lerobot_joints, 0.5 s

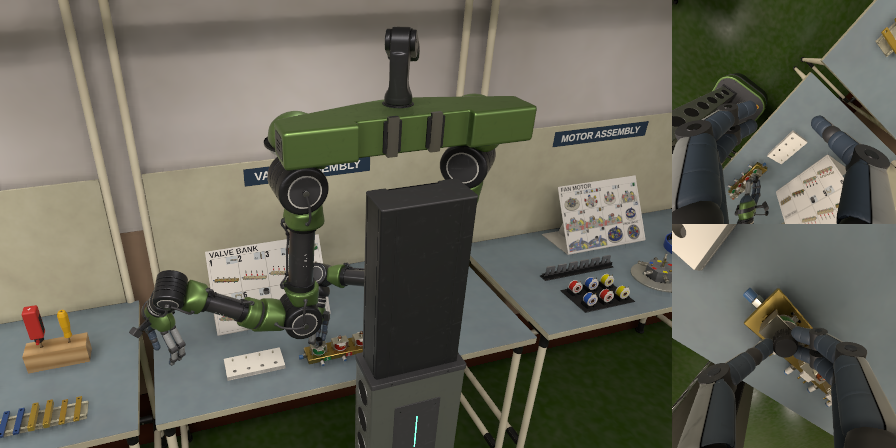R joints -48 8 71 35 -85 79, 325 120 892, 7 -6 -100, 80 -59 9, 18, tips 0 -18 144, 12 16 146, -12 16 146. L joints 93 -4 127 33 -97 134, 123 582 1137, 0 0 -100, 82 57 0, 60, tips 0 39 145, 12 -38 146, -12 -38 147. Torso joints 843. Base. Camera -1059 483 2111, 84 -26 -48, -30 -95 0
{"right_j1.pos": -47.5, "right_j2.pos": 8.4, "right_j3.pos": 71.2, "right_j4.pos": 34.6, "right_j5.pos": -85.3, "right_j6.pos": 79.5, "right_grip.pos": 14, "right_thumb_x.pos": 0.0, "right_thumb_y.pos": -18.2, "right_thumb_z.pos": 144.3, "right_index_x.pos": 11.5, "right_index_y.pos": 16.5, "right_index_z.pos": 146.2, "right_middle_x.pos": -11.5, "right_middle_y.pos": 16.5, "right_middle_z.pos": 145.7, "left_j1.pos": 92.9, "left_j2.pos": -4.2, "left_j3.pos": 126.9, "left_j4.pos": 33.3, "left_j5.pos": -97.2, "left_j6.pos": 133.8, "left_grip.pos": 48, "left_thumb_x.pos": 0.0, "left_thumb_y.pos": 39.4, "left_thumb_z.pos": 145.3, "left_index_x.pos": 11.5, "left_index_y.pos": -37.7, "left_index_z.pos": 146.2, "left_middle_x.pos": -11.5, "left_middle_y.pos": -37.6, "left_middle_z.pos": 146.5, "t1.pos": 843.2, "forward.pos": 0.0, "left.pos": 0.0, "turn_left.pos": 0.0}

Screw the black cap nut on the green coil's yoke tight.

{"right_j1.pos": -48.8, "right_j2.pos": 2.2, "right_j3.pos": 78.9, "right_j4.pos": 30.0, "right_j5.pos": -60.4, "right_j6.pos": 120.3, "right_grip.pos": 2, "right_thumb_x.pos": 0.0, "right_thumb_y.pos": 5.2, "right_thumb_z.pos": 132.8, "right_index_x.pos": 11.5, "right_index_y.pos": -1.6, "right_index_z.pos": 138.2, "right_middle_x.pos": -11.5, "right_middle_y.pos": -0.4, "right_middle_z.pos": 138.8, "left_j1.pos": 92.9, "left_j2.pos": -4.3, "left_j3.pos": 127.0, "left_j4.pos": 33.3, "left_j5.pos": -97.2, "left_j6.pos": 133.7, "left_grip.pos": 48, "left_thumb_x.pos": 0.0, "left_thumb_y.pos": 39.5, "left_thumb_z.pos": 145.2, "left_index_x.pos": 11.5, "left_index_y.pos": -37.1, "left_index_z.pos": 146.2, "left_middle_x.pos": -11.5, "left_middle_y.pos": -37.9, "left_middle_z.pos": 146.6, "t1.pos": 843.3, "forward.pos": 0.1, "left.pos": -0.2, "turn_left.pos": 0.0}
